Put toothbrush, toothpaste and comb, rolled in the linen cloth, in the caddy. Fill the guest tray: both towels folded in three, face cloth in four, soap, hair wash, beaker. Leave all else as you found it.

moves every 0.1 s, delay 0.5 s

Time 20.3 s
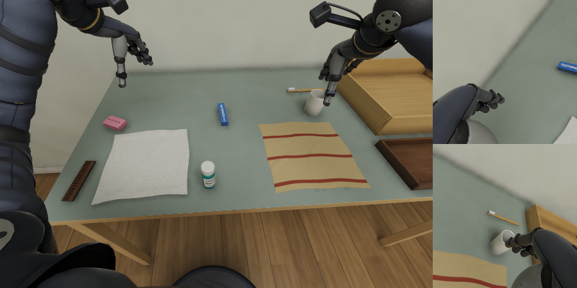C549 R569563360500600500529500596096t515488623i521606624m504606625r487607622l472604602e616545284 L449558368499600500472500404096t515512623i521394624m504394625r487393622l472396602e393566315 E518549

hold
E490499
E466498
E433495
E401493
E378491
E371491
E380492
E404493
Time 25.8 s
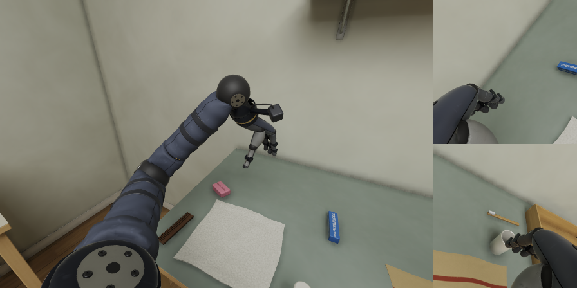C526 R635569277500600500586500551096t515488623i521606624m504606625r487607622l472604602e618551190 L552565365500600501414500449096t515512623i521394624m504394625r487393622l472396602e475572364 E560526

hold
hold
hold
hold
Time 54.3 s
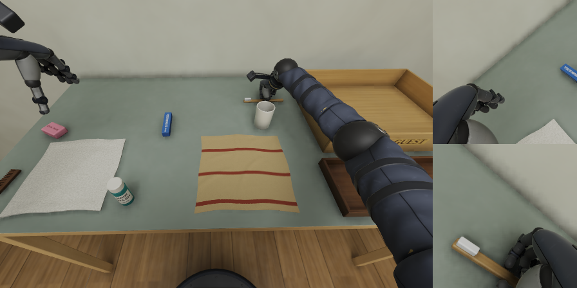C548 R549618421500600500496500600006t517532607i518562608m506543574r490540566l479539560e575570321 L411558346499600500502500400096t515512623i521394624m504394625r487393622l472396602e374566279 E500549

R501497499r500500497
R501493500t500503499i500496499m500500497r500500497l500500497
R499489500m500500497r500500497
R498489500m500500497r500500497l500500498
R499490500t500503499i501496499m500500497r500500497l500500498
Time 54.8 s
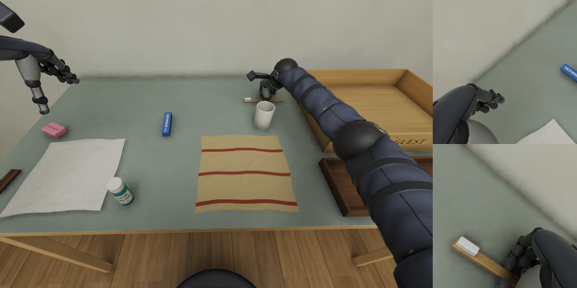C548 R549618421500600500496500600004t517533606i518560607m506543574r490540566l479539560e575570321 L411558346499600500502500400096t515512623i521394624m504394625r487393622l472396602e374566278 E500549

R500491500m500500497r500500497l500501498
R501491500
R501493500m500500497r500501498l500501498
R500496499
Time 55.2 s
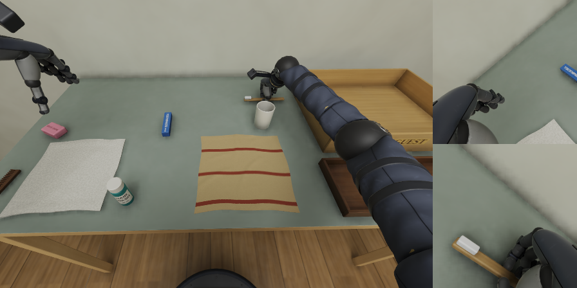C548 R549615421500600500496500600003t518533606i518559607m506543570r490540562l479539556e576569321 L411558346499600500502500400096t515512623i521394624m504394625r487393622l472396602e374566278 E500549

hold
Rm500501499r499502499
hold
R500499500e501495501 L500498500
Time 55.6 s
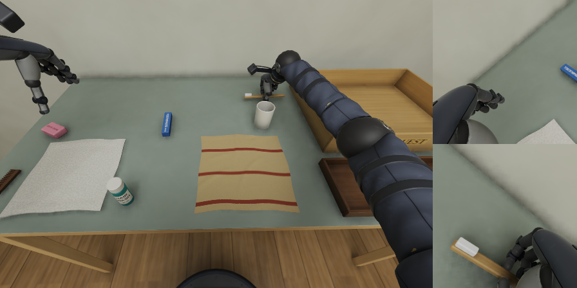C548 R549611421500600500496500600003t518533606i519559608m506543566r490540559l479540554e576568321 L411558346499600500502500400096t515512623i521394624m504394625r487393622l472396602e374566278 E500549

R500493500e501490501 L500493500e500493500
R500485500e500485500 L500486500e500486500
R500478500e500480500 L500479499e500480500
R500474500e500477500 L500474499e501477503
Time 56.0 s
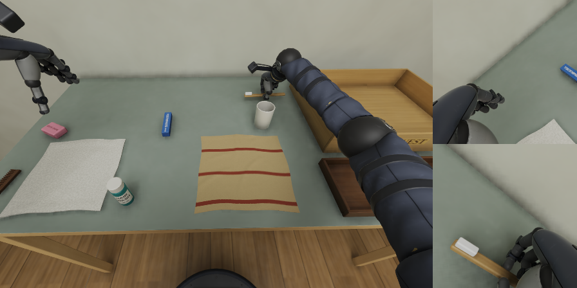C548 R549610421500600500496500600003t518534606i519559608m506544564r490542557l478541553e577568321 L411558346499600500502500400096t515512623i521394624m504394625r487393622l472396602e374566278 E500549

R501476500e500478500 L500476499e501479503
R501478500e500479500 L501478500e501479502
R500480500e500480500 L501480500e500479500
R500482499e500481500 L500482500e500481499
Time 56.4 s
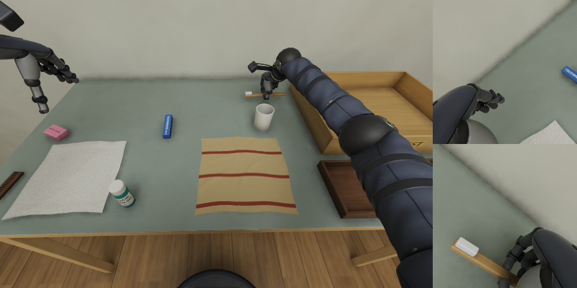C548 R549610421500600500496500600003t518534606i519559608m506544564r490542557l478541553e577567321 L411558346499600500502500400096t515512623i521394624m504394625r487393622l472396602e374566279 E500549

R500479499e500480500 L500479500e500480500
R500478500e500478500 L500478500e500478500
R500478500e500478500 L500479500e500479500
R500480500e500479500 L500480500e500479499
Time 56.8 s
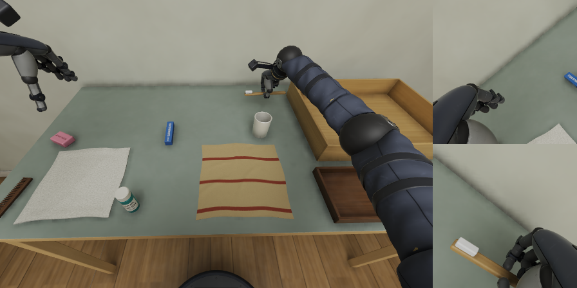C548 R549608421500600500496500600003t518534606i519559608m506544564r490542557l478541553e577566321 L411556346499600500502500400096t515512623i521394624m504394625r487393622l472396602e375565279 E500549

R500483500e499480500 L500482500e499480498
R500489500e499485500 L500488499e498485496
hold
L500500500
